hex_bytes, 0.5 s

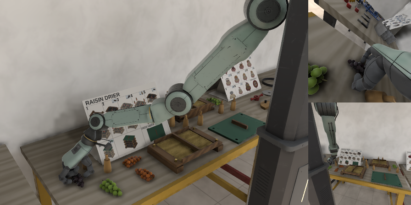R -306 778 943, 0 100 4, -84 2 -55, 30, tips 21 22 129, 22 91 131, 8 52 90, -14 48 79. Base. Camera 782, 0 41 91, 100 -1 0

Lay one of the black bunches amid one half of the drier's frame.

804802842800800800D2280C85080080A78E801800800800800800800800800800
